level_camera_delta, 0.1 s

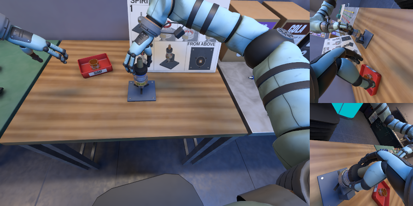R -39 310 364, 1 100 -1, -82 0 -57, 51, tips 12 6 104, 21 68 105, 5 72 105. L -329 290 367, -6 94 33, -100 -4 -8, 62, tips 13 -2 105, 18 -77 106, 4 -76 105. Base. Camera 453, 3 82 57, 100 -4 0

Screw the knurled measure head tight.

R500500500500500500524t500488500i497517500m499514500 L500500500500500500501t500501500i500500500m500500501 B500500500
